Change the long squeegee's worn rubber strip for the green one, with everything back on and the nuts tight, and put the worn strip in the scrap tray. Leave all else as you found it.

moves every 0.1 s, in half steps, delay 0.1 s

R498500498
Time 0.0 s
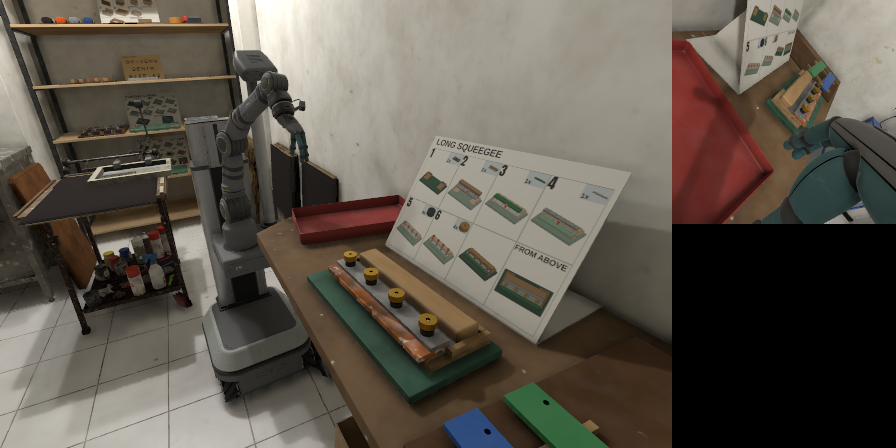C523 R471554503501600499546499411080t513490603i518589604m503589605e406553564

Rm500499500
Ri498500500m500484499
Ri496500500m500463488
Ri496500500m501452468
Ri497500500m502463463
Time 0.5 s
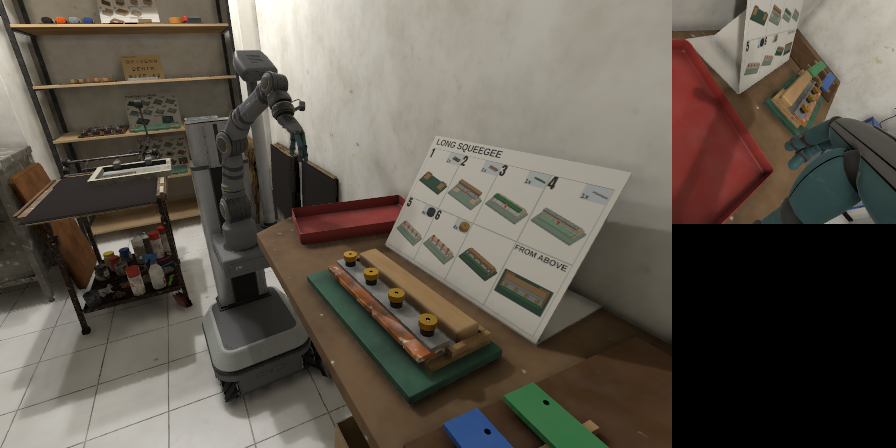C523 R471554503501600499546498411074t513490603i515589604m503564600e406553564

Rm502482471
Rm501495487
Rm500498494
Rm500500496
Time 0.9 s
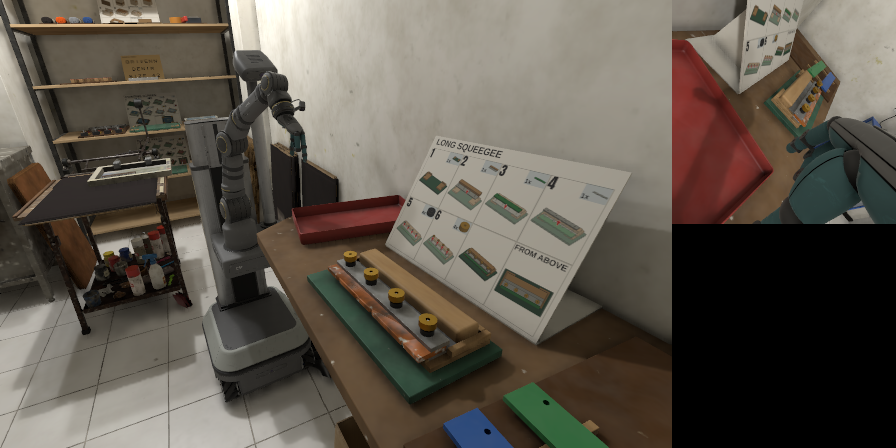C523 R471554503501600499546498411060t513490603i513589604m505537566e406553564

R500496500
R500486500e500486500
R500472500e500472500
R498456498e500456498
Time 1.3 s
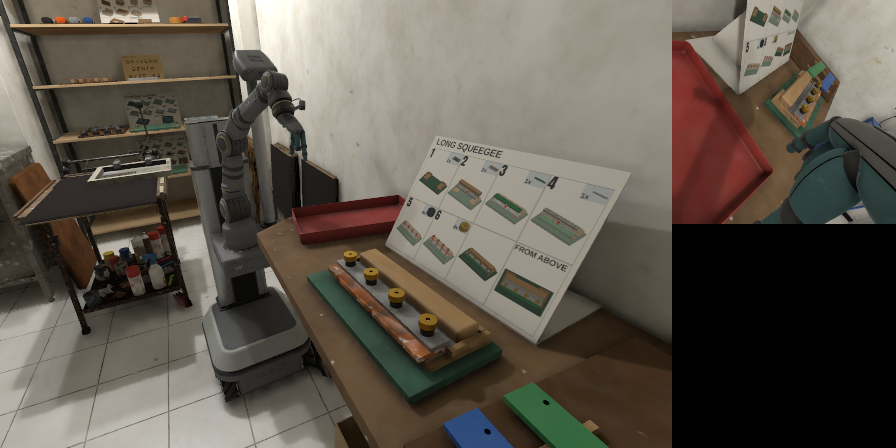C523 R471553504501600499546498411061t513489603i513589604m505537563e406553564

R498442498e505450495
R498436498e507448493
R500438498e505448495
R500442498e502446498
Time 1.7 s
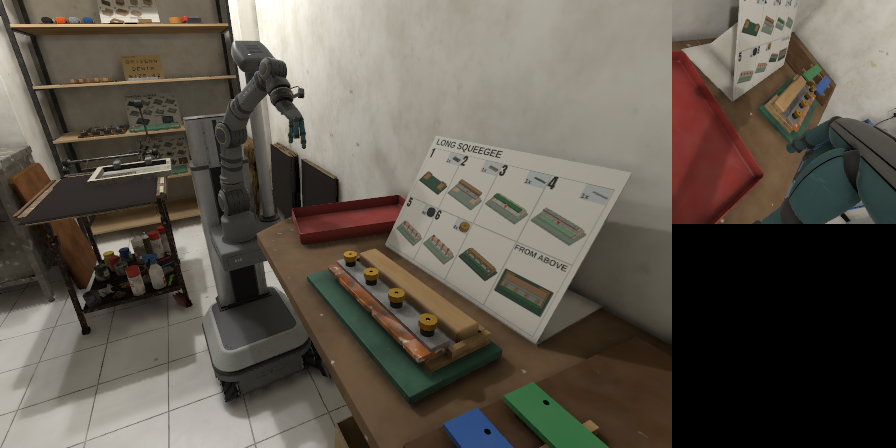C523 R471543503501600499546499411061t513489603i513589604m505537563e406546563

R500442498e502446498
R498446498e500444500
R498446500e498446500
R498446500e498446500
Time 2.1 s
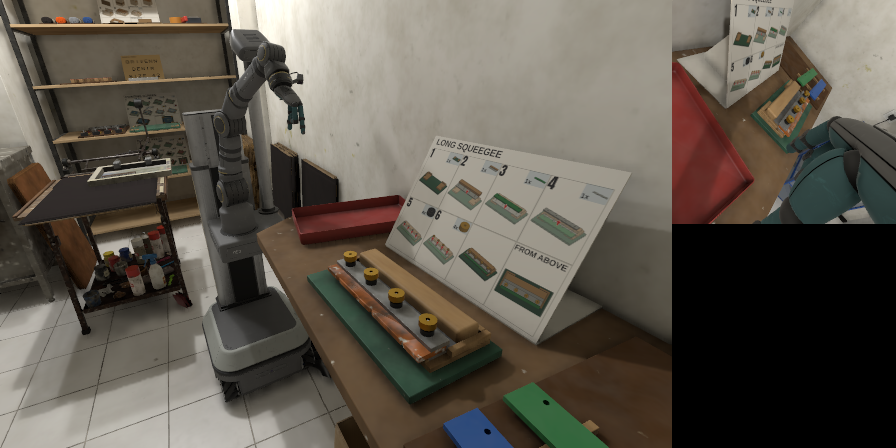C523 R471534503501600499546499411061t513489603i513589604m505537563e407537562

R498446498e500446502
R500446498e500446500
R500446498e500446500
R498446498e500446500
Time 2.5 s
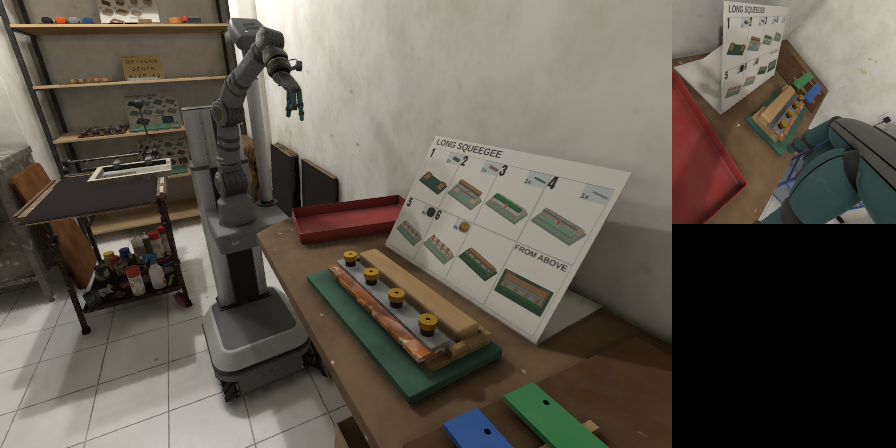C523 R471525504501600499546498411061t513489603i513589604m505537563e407528563

R498446498e500446502
R500454500e495444507
R498466498e492450509
hold
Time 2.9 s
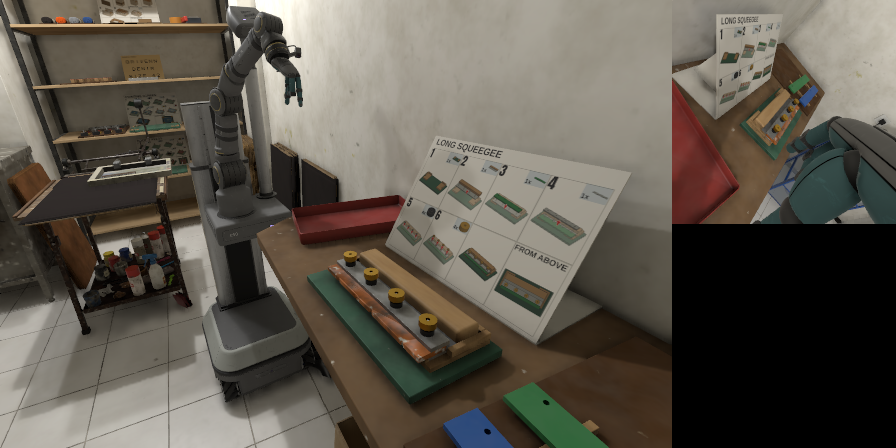C523 R471517503501600499546499411061t513489603i513589604m505537563e406519563

R498492498
hold
hold
hold
hold
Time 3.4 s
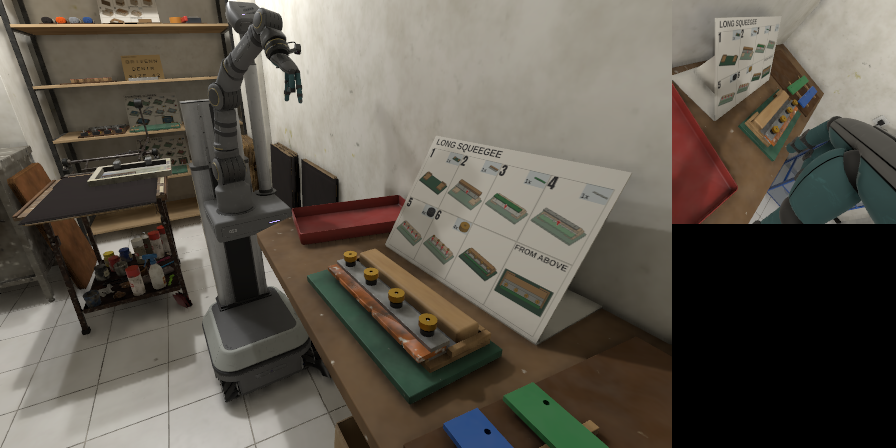C523 R471515503501600499546498411061t513489603i513589604m505537563e406515564

B501497504
B503491510
B505485517
B507479524
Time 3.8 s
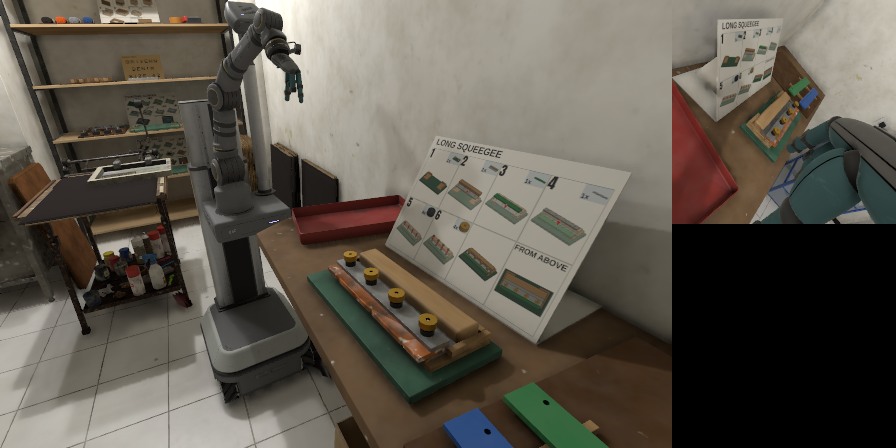C523 R471515503501600499548498412061t513489603i513589604m505537563e405515563

B510473531
B512467537
B514462543
B516457549
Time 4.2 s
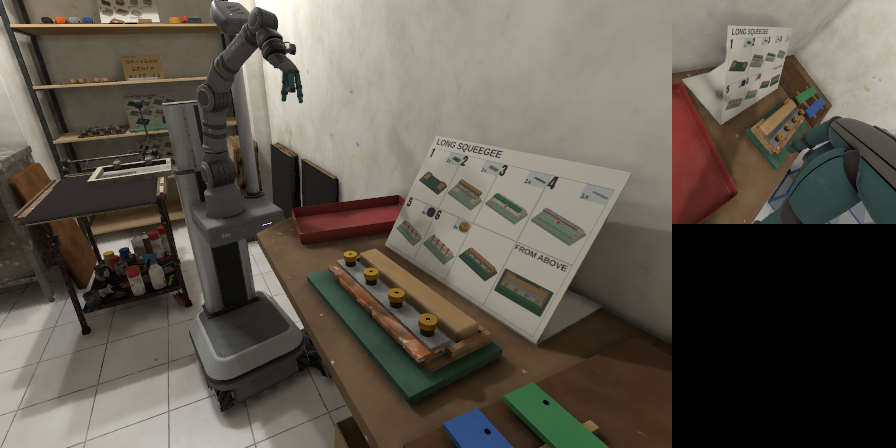C523 R470515502501600499556498417061t513489603i513589604m505537563e399515556

B518452554
B520448559
B522444564
B524441569
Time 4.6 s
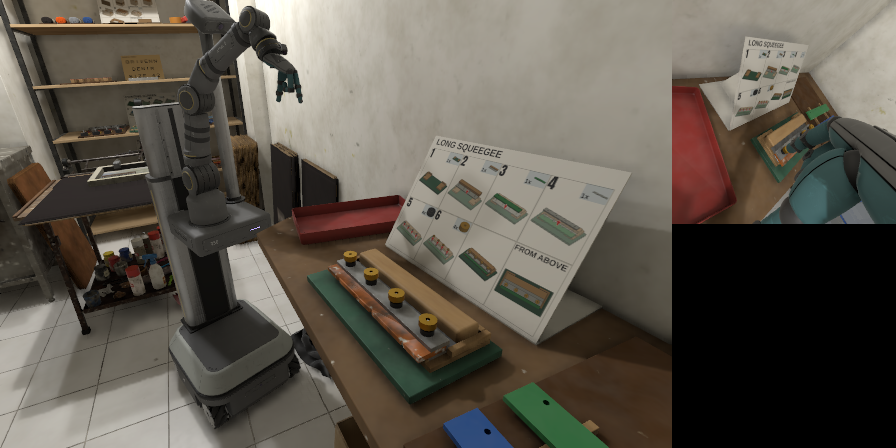C523 R468515499502600499569498427061t513489603i513589604m505537563e390515541

B525438572
B526435575
B527433577
B528432579
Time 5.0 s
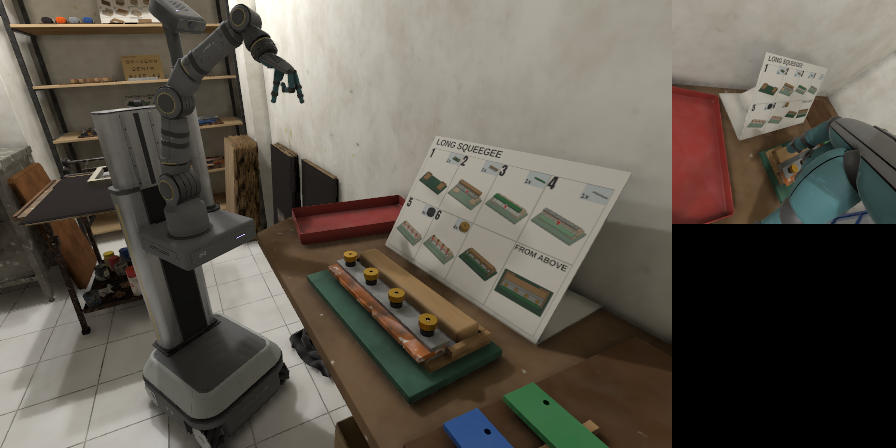C523 R467515496502600500582498443061t513489603i513589604m505537563e382515521

B528431580
B528430581
B529429582
B529430581
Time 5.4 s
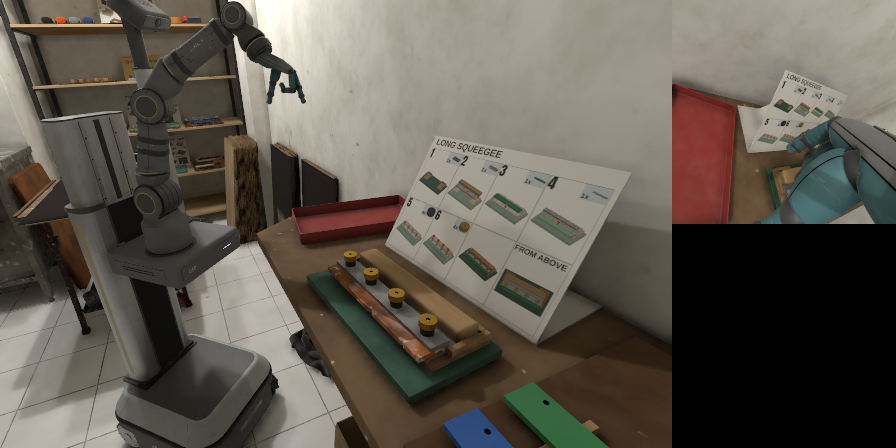C523 R467515492502600500592498462061t513489603i513589604m505537563e378515496

B528431580
B527433578
B526435576
B525437573
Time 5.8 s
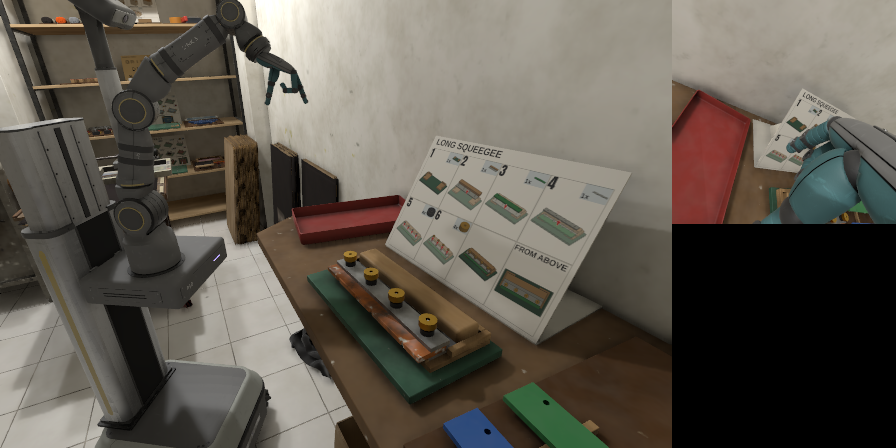C523 R467515488502600500599498484061t513489603i513589604m505537563e380515471

B524439569
B523443565
B521447561
B519451556
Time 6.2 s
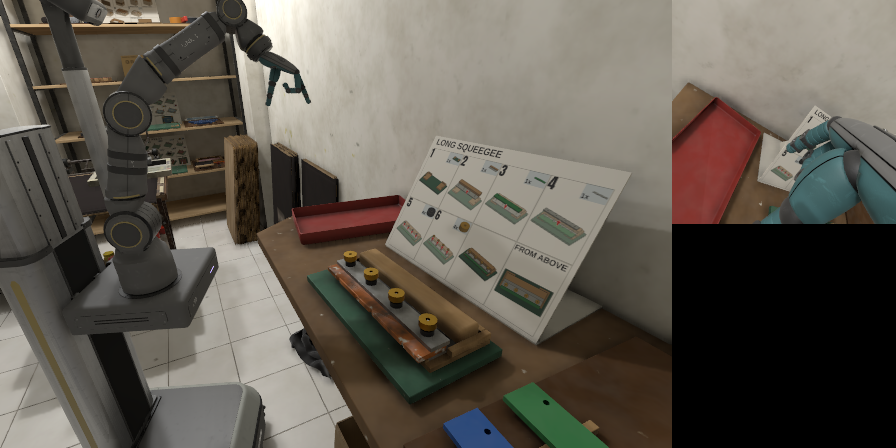C523 R468515484502600501600498505061t513489603i513589604m505537563e387515450

B517456551
B515461545
B512466539
B510471533
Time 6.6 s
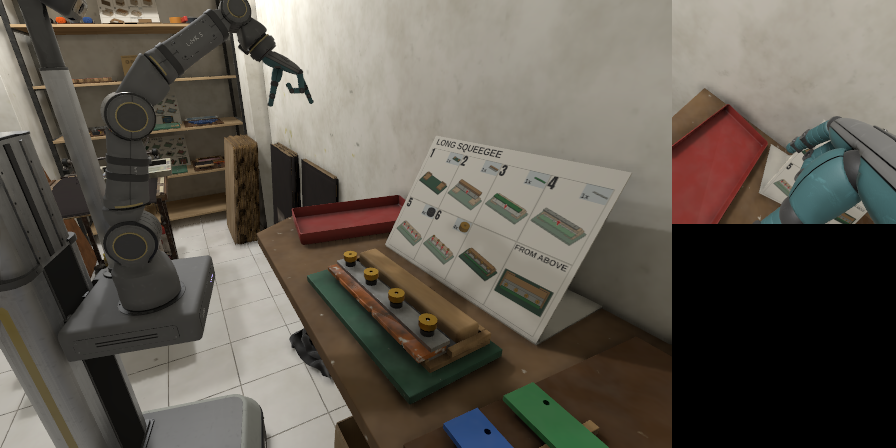C523 R470515482501600501598498521061t513489603i513589604m505537563e394515436

B508477526
B506483519
B504489512
hold
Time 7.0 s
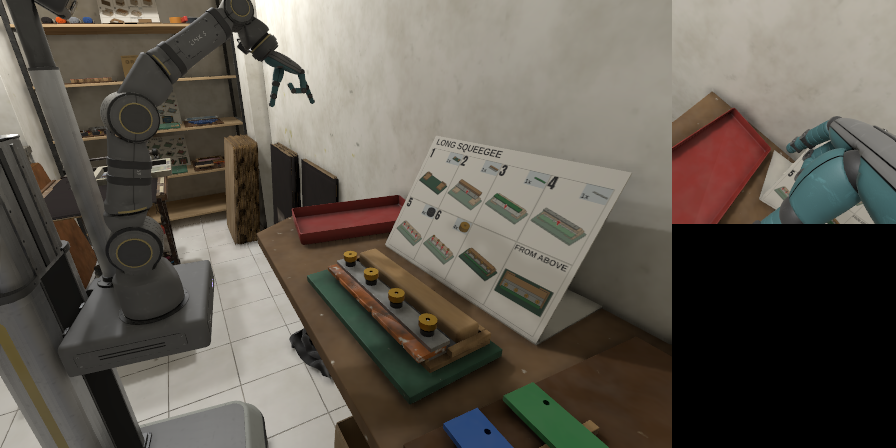C523 R471515481501600501596498528061t513489603i513589604m505537563e399515429

B502494501
B506486500
B512474500
B517463500
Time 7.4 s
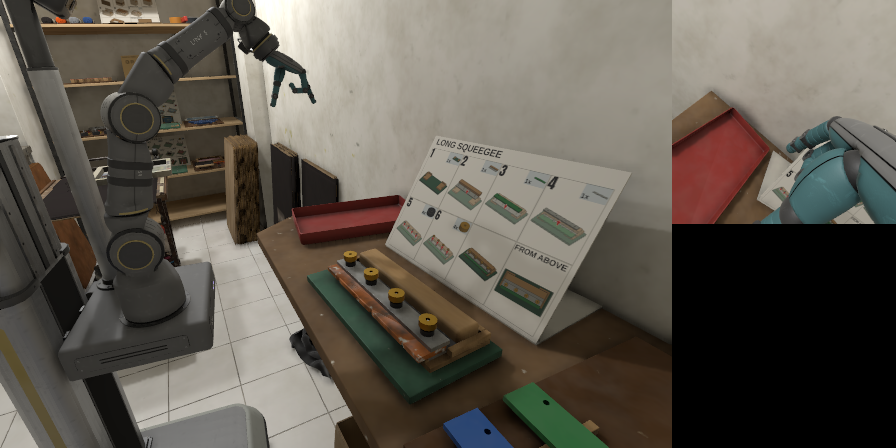C523 R473515478502600501596498529061t513489603i513589604m505537563e401515426

B521454501
B524447501
B526442501
B526440500
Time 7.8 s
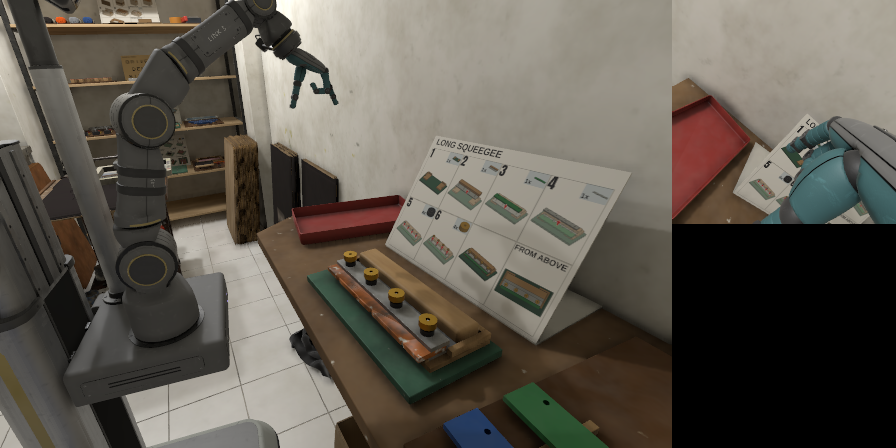C523 R488515461501600501596498529061t513489603i513589604m505537563e415515411

B526440500
B526442501
B524446501
B521454500
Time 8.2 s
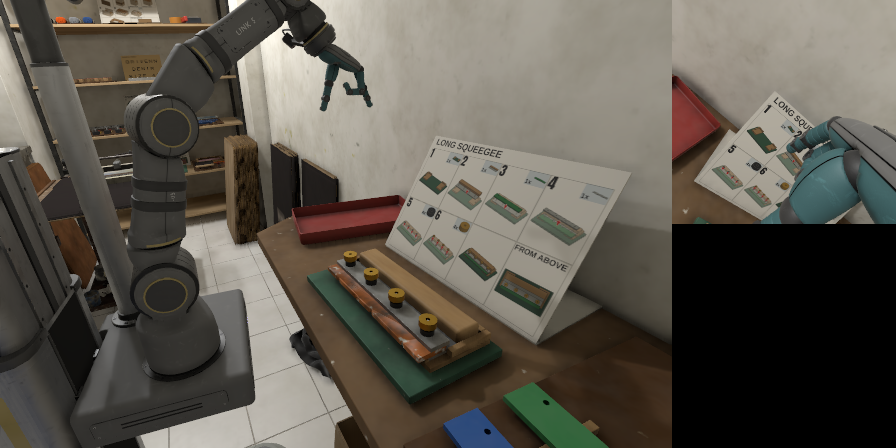C523 R506515441501600501596498529061t513489603i513589604m505537563e432515390

B517463500
B512473501
B507484500
hold
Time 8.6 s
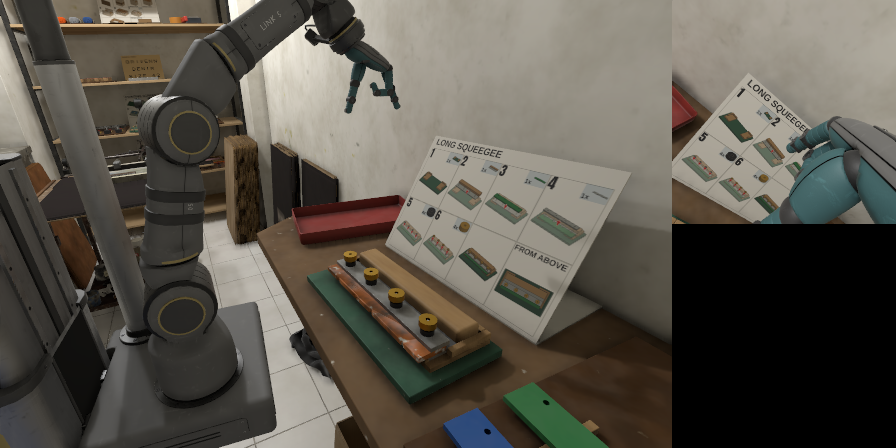C523 R516515429501600501596499529061t513489603i513589604m505537563e444515377

hold
hold
hold
hold
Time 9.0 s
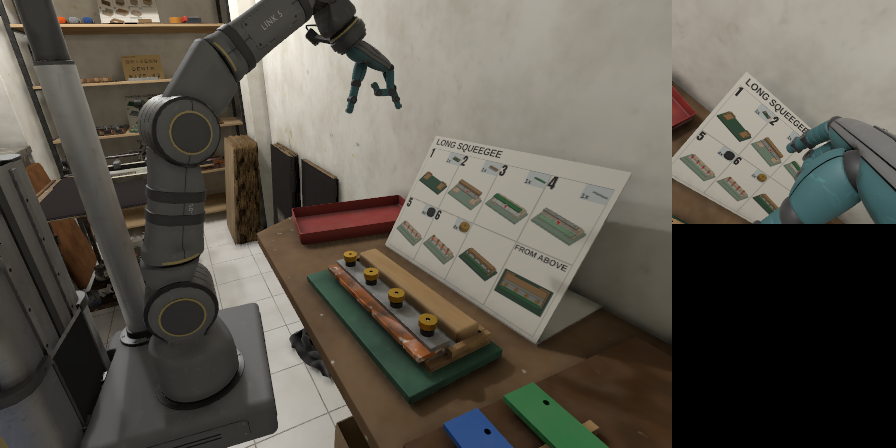C523 R516515429501600501596498529061t513489603i513589604m505537563e445515376

hold
R503512482t500502501i500498501
R505530460500502500500t500507501i499493501
R508552430500506500500t500511501i499489501
R508570406500508500500t500512501i500488501
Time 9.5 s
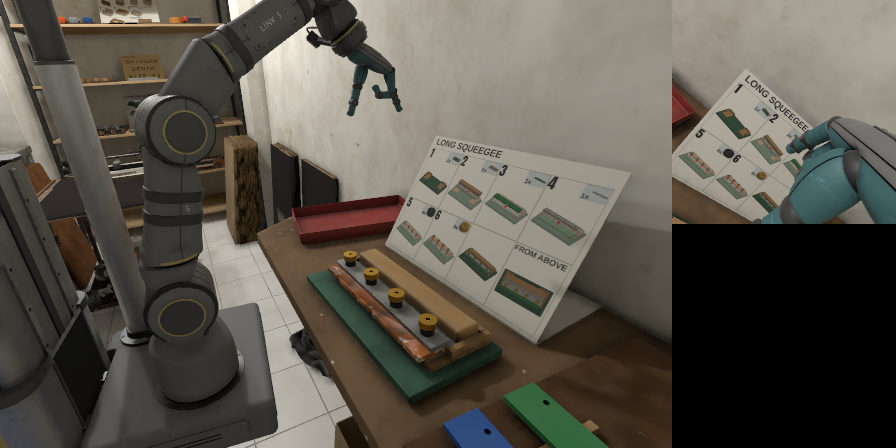C523 R517517426501600501596499529058t513491604i513586605m505537563e443514374

R509582392500508500500i500492499
R510586386500508500500t500507499i500492499
R512588384500508500500t500504498i500490499
R514588383500508500500t500507499i500495500
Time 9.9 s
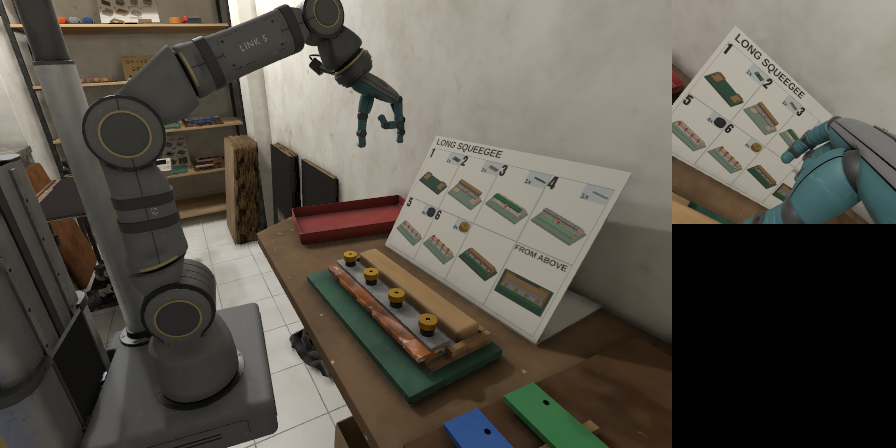C523 R518529410502600501597498525038t513504605i513573605m505537563e430514368

R516592383500508500500t500504500i500495500
R518594383500510500500t500514499i501486498m500500499
R518596383500510502500t500501500i500498500
R518594385500510502500t500501500i500499500
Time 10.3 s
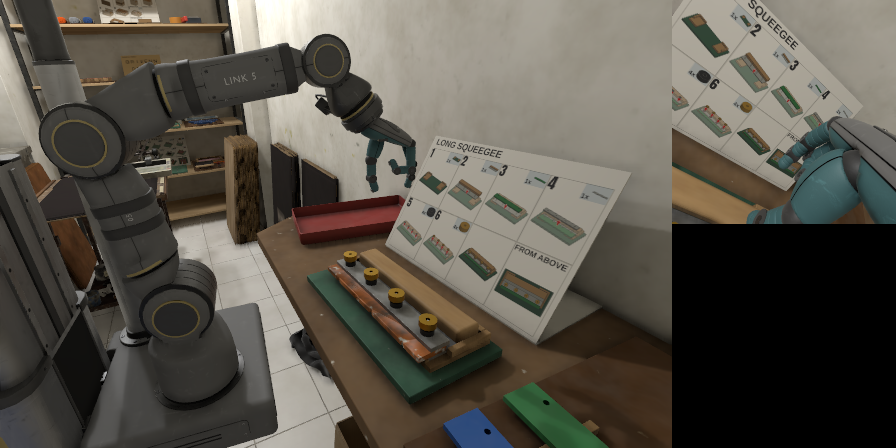C523 R520544391502600502598498520027t513511604i513564605m505537563e421515364

R516590385500508500500t500499500i500506501
R515584391498508500500
R512572407498506500500i500502500
R509556426498506500500
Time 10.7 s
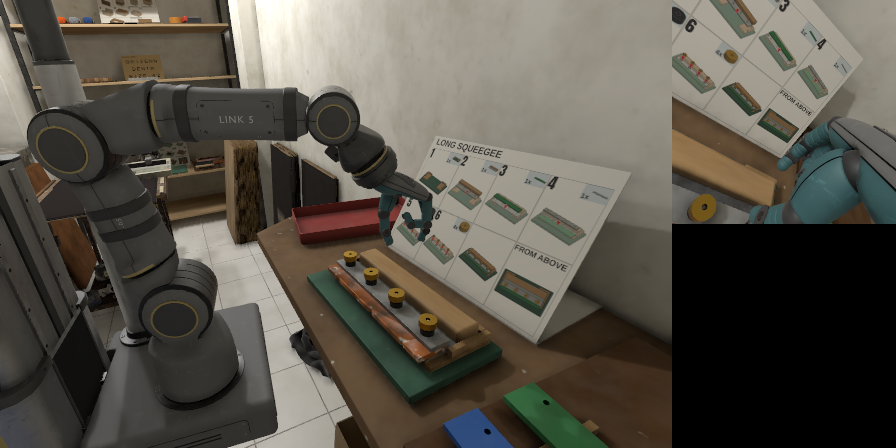C523 R523558375502600502599498516025t513513604i513564605m505537562e420515363

R506534454
R504518478
hold
hold
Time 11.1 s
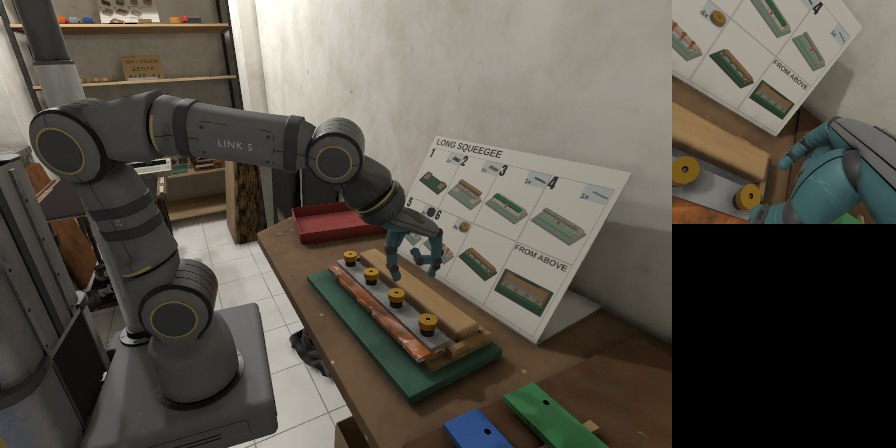C523 R524567363502600501599498513025t513513604i513565605m505537562e421515362

hold
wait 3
R504498499
hold
hold
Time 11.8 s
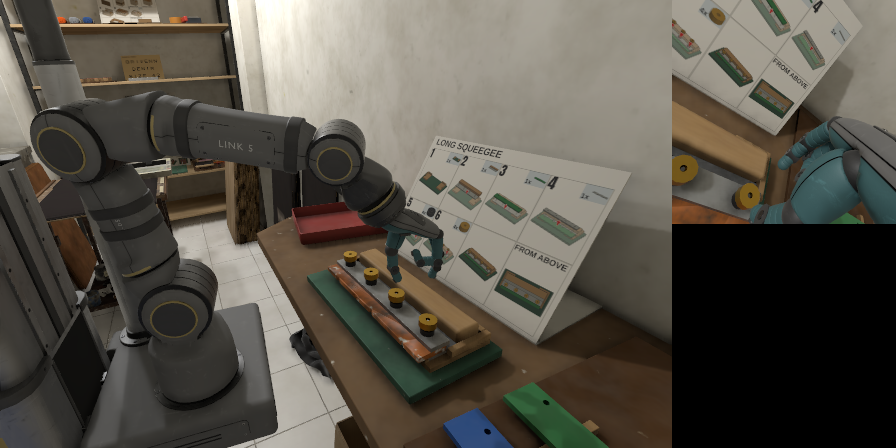C523 R524567363502600501599498513025t513513604i513565605m505537562e422515363

R502500500
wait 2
R504506499500486500500t500499500i500501500
R507512495500468500500
R511522494500444500500
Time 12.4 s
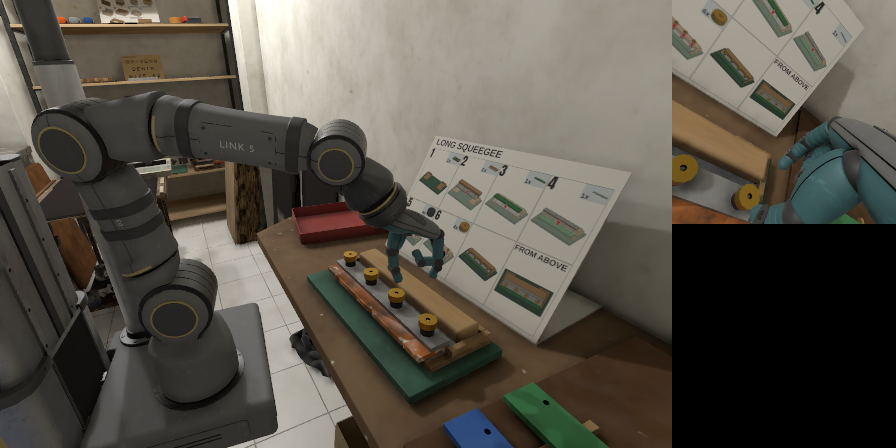C523 R525568363502600501599498516025t513513604i513566605m505537562e422515362

R516530493500424500500
R517536493500410502500
R520536491500402500500
R520536491500400498500
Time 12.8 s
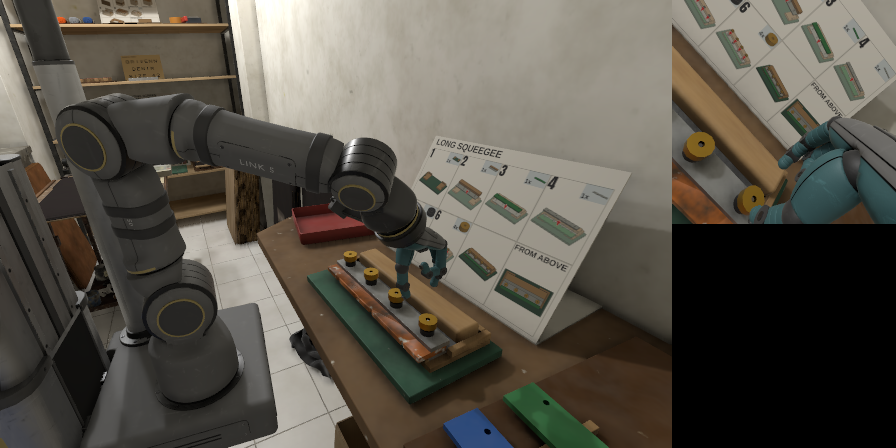C523 R526573361500600501583500555026t513513604i513566605m505537562e431514361

R518536491502406498500
R514540492502426498500
R509542493502448498500
R505532495500472498500
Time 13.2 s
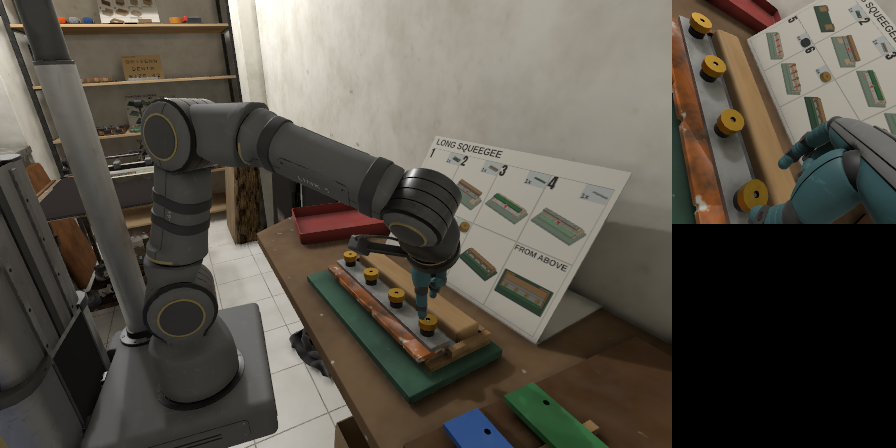C523 R529579359500600502547499588026t513513604i513566605m505537562e451516368

hold
hold
R500502500
hold
hold
